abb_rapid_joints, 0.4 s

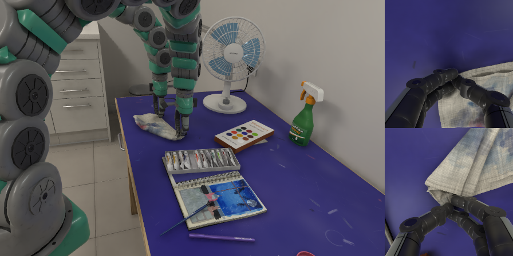R joints -28 13 22 22 -44 17 -27, 620 -131 22, 0 0 -100, 59 80 0, 0, tips 0 -2 144, 12 11 145, -12 2 147. L joints -38 17 19 16 -27 20 77, 675 36 22, 0 0 -100, -56 -83 0, 0, tips 0 13 144, 12 5 144, -12 2 145. Camera -11 -615 498, 71 50 -50, 60 -80 7
T_ROB_R: MoveAbsJ [-28.2,13.4,22.4,22.1,-43.8,17.0,-27.0], vmax, fine, tool0;
T_ROB_R: g_MoveTo 0.0;
T_ROB_R: Set_thumb [0.0,-1.6,144.3];
T_ROB_R: Set_index [11.5,10.9,145.1];
T_ROB_R: Set_middle [-11.5,2.4,146.9];
T_ROB_L: MoveAbsJ [-38.3,17.2,19.3,16.4,-26.9,19.8,76.7], vmax, fine, tool0;
T_ROB_L: g_MoveTo 0.0;
T_ROB_L: Set_thumb [0.0,12.8,143.7];
T_ROB_L: Set_index [11.5,5.0,143.8];
T_ROB_L: Set_middle [-11.5,1.5,145.4];

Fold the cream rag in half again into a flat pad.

T_ROB_R: MoveAbsJ [-28.1,11.8,21.7,22.4,-43.0,18.2,-26.0], vmax, fine, tool0;
T_ROB_R: Set_thumb [0.0,8.6,138.7];
T_ROB_R: Set_index [11.5,5.8,142.6];
T_ROB_R: Set_middle [-11.5,-9.4,141.4];
T_ROB_L: MoveAbsJ [-37.1,15.6,18.4,17.0,-27.7,20.7,78.4], vmax, fine, tool0;
T_ROB_L: Set_thumb [0.0,4.6,139.9];
T_ROB_L: Set_index [11.5,8.4,142.4];
T_ROB_L: Set_middle [-11.5,9.4,141.4];
